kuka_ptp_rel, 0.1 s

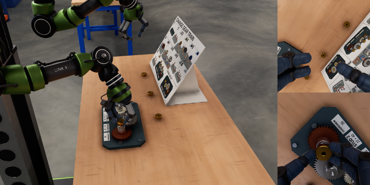R joints -28 -25 114 -37 -73 -110, 332 -160 85, 0 0 -100, -80 60 0, 20, tips 0 -20 145, 12 17 146, -12 15 145. L joints -11 -10 131 -26 -89 -145, 419 202 251, 0 0 -100, 85 52 0, 38, tips 0 28 130, 12 -27 130, -12 -27 131. Torso joints 845. Base. Camera 327 -951 698, 8 84 -53, 99 -10 -2

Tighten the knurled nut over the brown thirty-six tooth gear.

R: PTP_REL {A1 -0.13, A2 1.39, A3 -1.00, A4 -0.12, A5 -5.43, A6 6.13}
R: GRIP(4.6)
R: SET_thumb({thumb_x 0.0, thumb_y 1.2, thumb_z -0.5})
L: GRIP(37.3)
